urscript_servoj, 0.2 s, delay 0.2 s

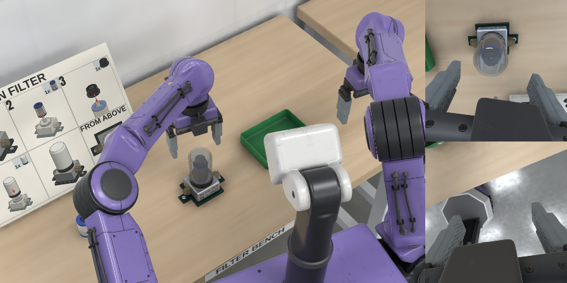R joints 170 -12 -28 106 41 -84 -8, 427 -367 256, 0 0 -100, 0 -100 0, 94. L joints 118 2 65 63 -24 -101 -98, 557 -19 169, 0 0 -100, 3 100 0, 94. Torso joints 656. Base. Camera -369 321 1300, 61 -25 -75, -40 -92 -2
servoj([2.9585, -0.2100, -0.4964, 1.8548, 0.7096, -1.4642, -0.1429]) # right
rq_move(0) # right
servoj([2.0513, 0.0404, 1.1416, 1.0935, -0.4122, -1.7707, -1.7055]) # left
rq_move(0) # left
set_torso([0.656])
set_base([0.000, 0.000, 0.0000])

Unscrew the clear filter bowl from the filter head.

servoj([2.9590, -0.2099, -0.4965, 1.8530, 0.7100, -1.4671, -0.1412]) # right
servoj([1.9900, 0.0449, 1.2132, 1.0824, -0.4811, -1.8055, -2.0138]) # left
set_base([0.000, 0.000, -0.0001])
